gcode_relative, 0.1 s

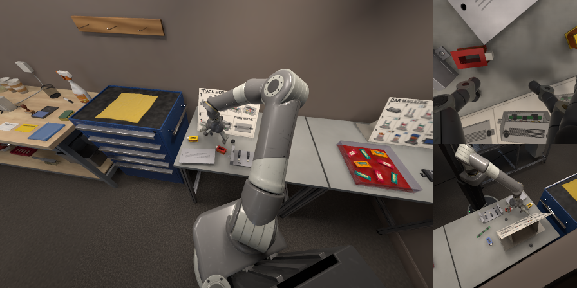R 623 -96 58, 7 -12 -99, 88 48 0, 92, tips 0 -59 176, 30 124 157, 0 57 178, -30 124 157. Base. Camera 12 131 788, 59 -21 -78, -34 -94 0

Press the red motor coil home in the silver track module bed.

G91 G1 X-4.0 Y-0.1 Z0.6 A-0.4 B-0.4 C0.5 S90.0
M100 (thumb) 0.0 2.0 -0.2
M100 (middle) 0.0 -1.8 0.1
